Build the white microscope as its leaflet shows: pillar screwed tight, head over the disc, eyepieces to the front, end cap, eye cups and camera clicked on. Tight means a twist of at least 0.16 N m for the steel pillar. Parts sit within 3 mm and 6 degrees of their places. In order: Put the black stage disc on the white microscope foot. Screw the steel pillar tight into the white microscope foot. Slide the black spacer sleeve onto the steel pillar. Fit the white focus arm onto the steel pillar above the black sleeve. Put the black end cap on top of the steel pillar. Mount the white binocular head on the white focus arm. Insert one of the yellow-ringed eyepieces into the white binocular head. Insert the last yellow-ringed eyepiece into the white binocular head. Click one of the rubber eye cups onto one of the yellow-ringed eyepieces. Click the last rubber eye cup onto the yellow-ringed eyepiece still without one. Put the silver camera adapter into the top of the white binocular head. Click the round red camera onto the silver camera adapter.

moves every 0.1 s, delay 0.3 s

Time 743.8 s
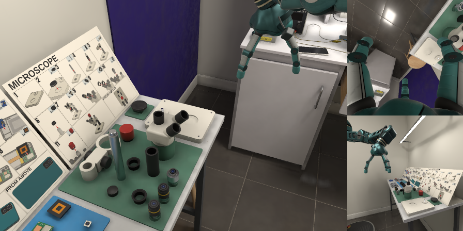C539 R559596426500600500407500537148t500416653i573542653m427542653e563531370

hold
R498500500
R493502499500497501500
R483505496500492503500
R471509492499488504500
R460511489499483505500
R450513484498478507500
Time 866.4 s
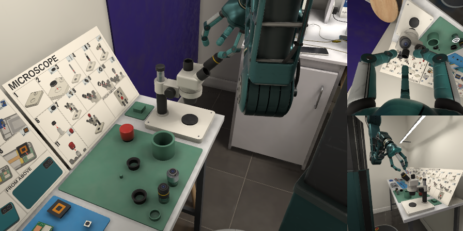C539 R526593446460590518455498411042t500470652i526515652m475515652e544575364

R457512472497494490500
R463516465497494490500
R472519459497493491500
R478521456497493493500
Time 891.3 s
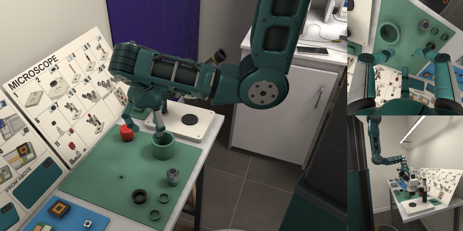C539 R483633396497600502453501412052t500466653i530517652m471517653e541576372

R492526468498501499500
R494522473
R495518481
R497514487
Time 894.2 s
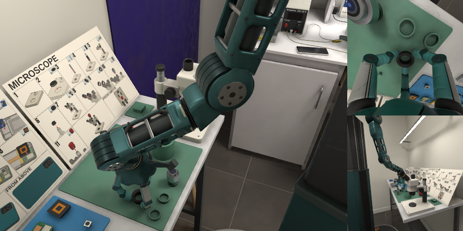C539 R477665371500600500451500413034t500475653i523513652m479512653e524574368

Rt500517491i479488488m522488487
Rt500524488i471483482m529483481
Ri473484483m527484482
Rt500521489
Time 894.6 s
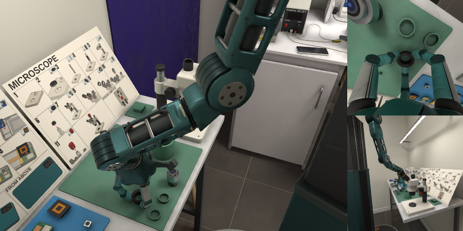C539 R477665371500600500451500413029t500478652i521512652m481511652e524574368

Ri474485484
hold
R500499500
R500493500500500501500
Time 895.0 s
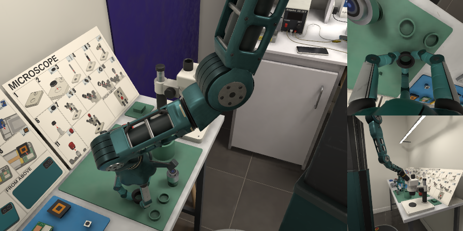C539 R477665371500600500451500413027t500479651i520512651m482510651e524574368

R501485501501501502500
R502475506503503506500
R503468512504505510500
R505463522504507512500
R505461532504507513500
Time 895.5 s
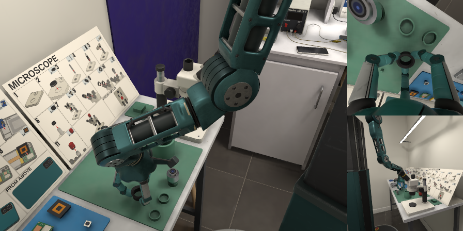C539 R477657373493600503449499414027t500479651i520512651m482510651e530575369

R504462539504507512500
R502464543503506511500
R502467544503506509500
R502468545503505509500
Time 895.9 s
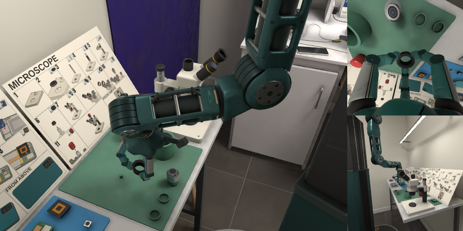C539 R478642385478597509442494419027t500479651i520512651m482510651e545576373

R502468546503505508500
R502469546502505508500
R503469546502505508500
R504469545502505507500
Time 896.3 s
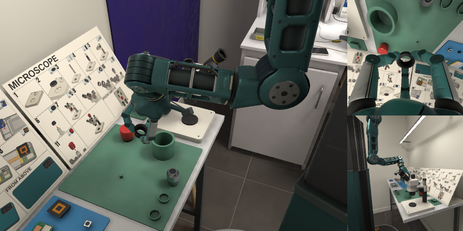C539 R479628404466593513437488423027t500479651i520512651m482510651e552575371

R506468545502506507500
R509468544501506507500
R514467543501506507500
R518467540501506507500
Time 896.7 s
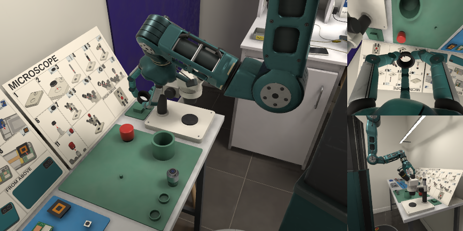C539 R481614423457589518433482428027t500479651i520512651m482510651e549576369

R525470534500506507500
R530472527499506507500
R536476518499506507500
R540481509499506506500
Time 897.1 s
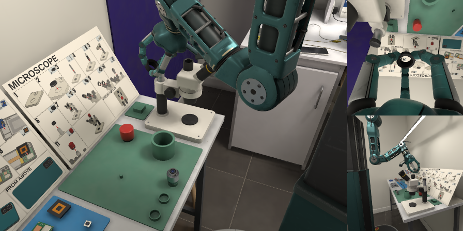C539 R488600440450584521429474434027t500479651i520512651m482510651e544576371

R546487500498506505500
R550491492498506505500
R550496486498506505500
R548501482497506504500
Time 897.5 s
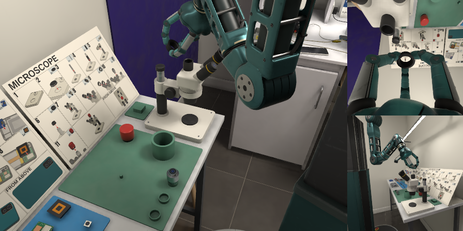C539 R506592445444579524427466441027t500479651i520512651m482510651e544576369

R541506481497505503500
R533509482497505502500
R524511486497505501500
R516512490497504501500
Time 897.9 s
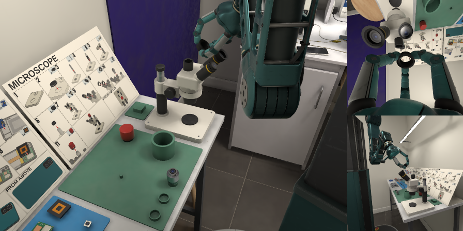C539 R526592438440576525425458448027t500479651i520512651m482510651e542575358

R507512495497503501500
R500511499498502501500
R498506500499502500500
R499502500
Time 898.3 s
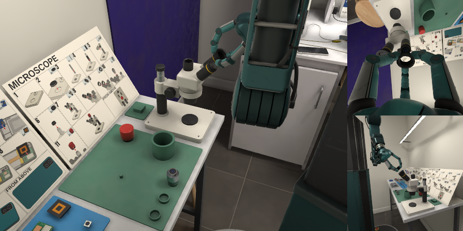C539 R533597433440575526423454455027t500479651i520512651m482510651e537574353

hold
hold
R497503501
R495506501
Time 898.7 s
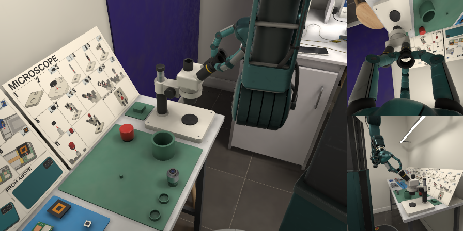C539 R532598433440576526423454456027t500479651i520512651m482510651e538573352

R495507501
R495506502
R496505502
R497504502
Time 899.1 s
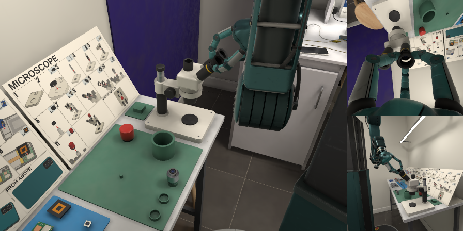C539 R531600434440576526423454456027t500479651i520512651m482510651e538573351

R498502501
hold
Rm526485484
hold
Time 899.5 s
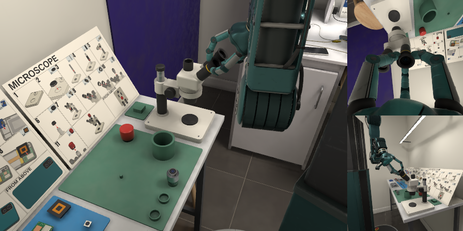C539 R530602434440576526423454456027t500479651i520512651m482510651e539573351

R499501501
R499501502
R500501503
hold
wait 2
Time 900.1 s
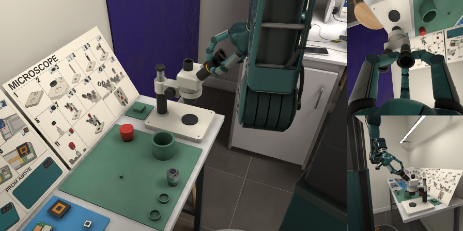C539 R530602435440576526423454456027t500479651i520512651m482510651e539573351

R500500501
hold
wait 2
R500500500
hold
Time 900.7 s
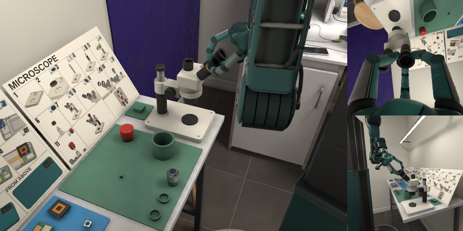C539 R530601435440576526423454456027t500479651i520512651m482510651e539573351

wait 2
R499501501t500515493i481489490m519490490
Rt500504498i494497498m506497498
Rt500499500i501500500m499500500
Rt500499500
Rt500499500i501501500m499501500
R500500501t500498500i501501500m499501500
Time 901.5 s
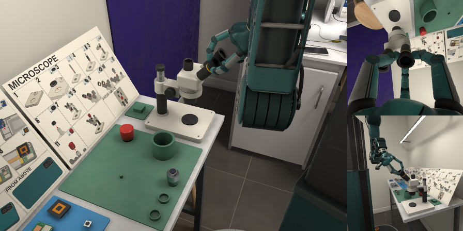C539 R530601435440576526423454456029t500478651i521512651m481511652e539573351

R505493498t500493500i505503500m493504500
R511486496500499499500t500491500i508505500m492505500
R512484498500498497500t500493501i507504501
R511485502501496495500t500496501i504502501m496502501
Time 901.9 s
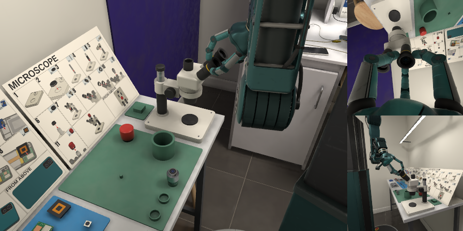C539 R530601435440576526423454456035t500474652i524514652m478512652e538573352

R509485512502493492500i500500501
R507485522502492490500
R502485533502491489500
R496485541502489488500
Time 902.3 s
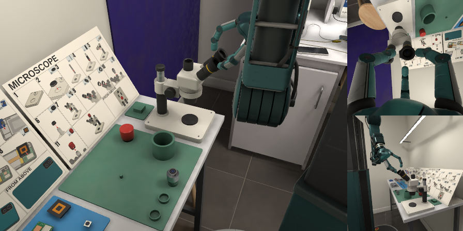C539 R536593437446581524422462450050t500467652i530517653m471517653e539575358

R489487540501489488500
R482489533501490489500
R477492523501491490500
R474495513501492491500
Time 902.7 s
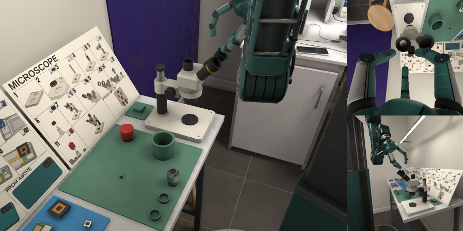C539 R535588451456588518425475439050t500467652i529517653m471517653e543576379

R471498502501492492500
R468501492501492492500
R466507481500491492500
R465512471499491493500
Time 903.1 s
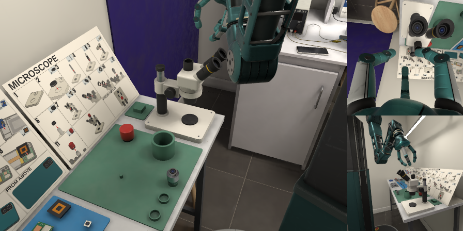C539 R524586458467593514431486429050t500467652i529517653m471517653e540574389

R468516464499492494500
R471519460499493494500
R476521458499494495500
R480524457499494495500
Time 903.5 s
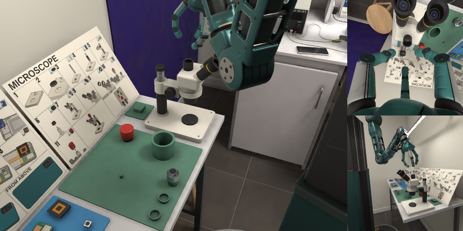C539 R510591446476597510439493421050t500467652i529517653m471517653e538575382

R484527457499494496500
R486528457498495496500
R489530457498495497500
R491532458498495497500
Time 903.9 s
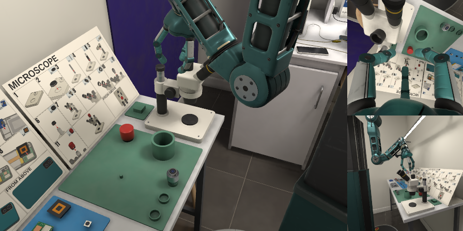C539 R500602426484598508447498415050t500467652i529517653m471517653e544576371

R494534459498495497500
R497535460498496497500
R499536461498496497500
R501538463498496496500
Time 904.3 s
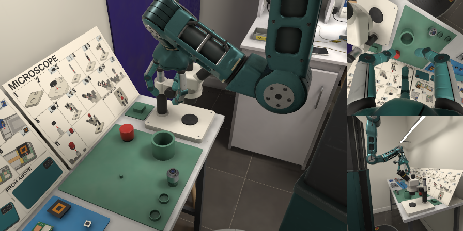C539 R497614410489599505452499412050t500467652i529517653m471517653e554575368

R502538466497496496500
R504537470497496497500
R505534476497496497500
R505530481498496497500
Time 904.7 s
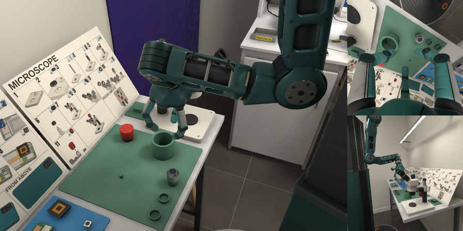C539 R497630394494600503457501410050t500467652i529517653m471517653e559574371

R503524488498496497500
R502518493498497498500
R501510497
hold
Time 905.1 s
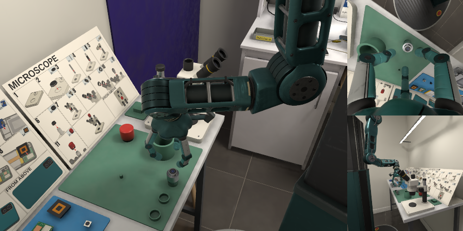C539 R499644385499600501463501407050t500467652i529517653m471517653e558574373

hold
hold
R499510500t500502499i497498499m503498499
R499520500t500508498i490494497m510494497
R499524500t500502499i497498499m503498499
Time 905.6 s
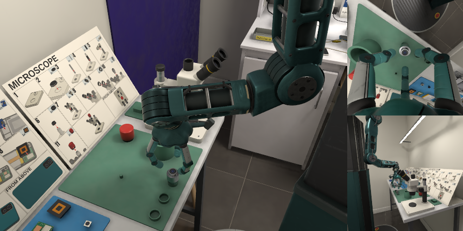C539 R499646385500600500464500407050t500467652i529517653m471517653e558575373

R499522500t500507498i491495497m509495497
R500517500t500497502i504502502m496502502
R500512500t500497502
R500506500
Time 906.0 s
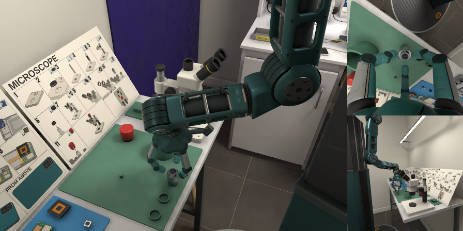C539 R499654385500600500464500407038t500472651i523513651m477513651e555575373

Rt500498500
hold
hold
Rt500503500i497498500m503498500
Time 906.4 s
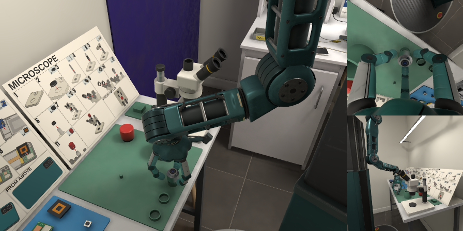C539 R499659385500600500464500407044t500469653i526515653m474515653e554575373

Rt500505500i495497500m505497500
Rt500505500
Rt500505500i495497500m505497500
Rt500505500i495497500m505497500
Rt500505500i495497500m505497500
Rt500504498i494497497m506497497
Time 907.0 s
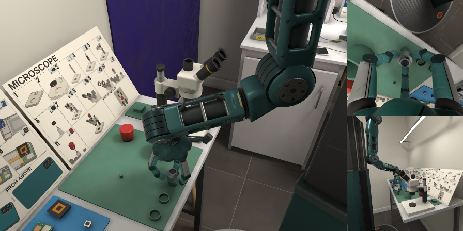C539 R499659385500600500464500407035t500474652i522513653m478513653e554575373

Rt500512494i483490491m516490491
Rt500521489i474485483m526485483
Rt500523488i471483481m529484481
hold
R500499501
